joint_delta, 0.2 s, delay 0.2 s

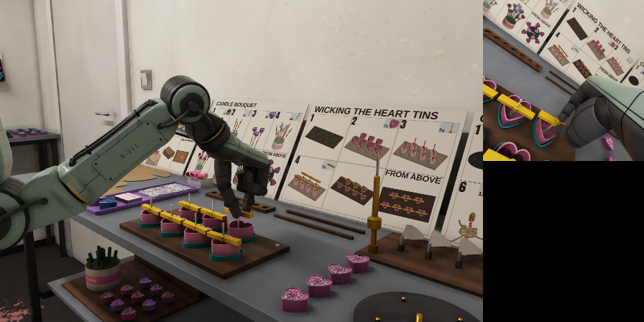R joints 28 3 123 15 -88 -19, 535 -158 81, 7 -1 -100, 99 -7 7, 0, tips 19 43 148, 21 69 150, 8 54 76, -13 52 67. Torso joints 669. Base. Camera -26 -736 329, 68 71 -19, 72 -70 0

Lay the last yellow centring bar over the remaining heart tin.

R500493492500515496500t501508498i501492498m500500500r500500500 B500500500
